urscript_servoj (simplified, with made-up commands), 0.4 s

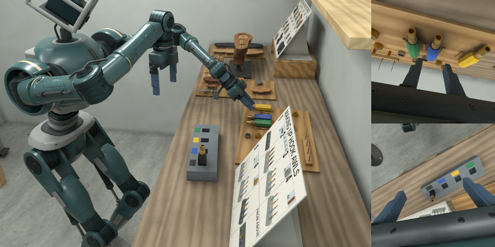R joints 104 11 -71 86 -77 112 -100, 416 2 1114, 0 0 -100, 0 100 0, 110. L joints 98 60 -115 92 50 -45 68, 618 390 902, 69 16 -71, -21 98 1, 40. Torso joints 353. Base. Camera 938 -950 1565, -37 79 -48, 91 42 -2
right: servoj([1.8113, 0.1838, -1.2461, 1.4935, -1.3468, 1.9478, -1.7490])
right: rq_move(0)
left: servoj([1.7075, 1.0452, -2.0081, 1.6141, 0.8669, -0.7873, 1.1825])
left: rq_move(162)
set_torso([0.353])
set_base([0.000, 0.000, 0.0000])

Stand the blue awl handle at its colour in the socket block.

left: servoj([1.6475, 0.9918, -2.0036, 1.5171, 0.8594, -0.7289, 1.1882])
set_base([0.000, 0.000, -0.0003])
